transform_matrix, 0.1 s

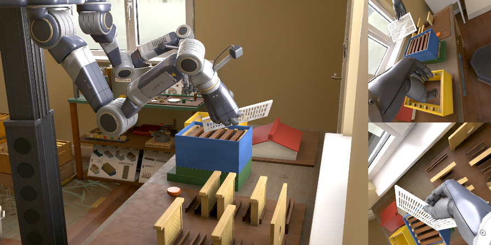R 587 -223 295, 28 87 -42, 38 -50 -78, 0, tips 16 39 124, 21 54 126, 5 53 125, -12 51 121, -27 49 108. L 405 311 242, 0 -1 -100, -22 98 -1, 29, tips 15 -25 124, 21 -69 126, 4 -69 126, -12 -69 121, -28 -71 109. Base. Camera 550 -1387 605, -9 95 -28, 100 9 -2
right matrix: 0.881 0.380 0.281 0.587 -0.061 -0.497 0.865 -0.223 0.468 -0.780 -0.415 0.295; gripper: 0.000; thumb: 0.016 0.039 0.124; index: 0.021 0.054 0.126; middle: 0.005 0.053 0.125; ring: -0.012 0.051 0.121; little: -0.027 0.049 0.108
left matrix: -0.975 -0.221 0.004 0.405 -0.221 0.975 -0.009 0.311 -0.002 -0.009 -1.000 0.242; gripper: 0.029; thumb: 0.015 -0.025 0.124; index: 0.021 -0.069 0.126; middle: 0.004 -0.069 0.126; ring: -0.012 -0.069 0.121; little: -0.028 -0.071 0.109
base: 0.000 0.000 0.000

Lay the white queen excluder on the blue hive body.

right matrix: 0.886 0.324 0.331 0.575 -0.160 -0.457 0.875 -0.211 0.435 -0.828 -0.353 0.290; thumb: 0.017 0.073 0.106; index: 0.019 0.030 0.114; middle: 0.005 0.049 0.123; ring: -0.012 0.049 0.120; little: -0.027 0.048 0.109
left matrix: -0.975 -0.221 0.004 0.405 -0.221 0.975 -0.009 0.311 -0.002 -0.010 -1.000 0.242; ring: -0.012 -0.069 0.122
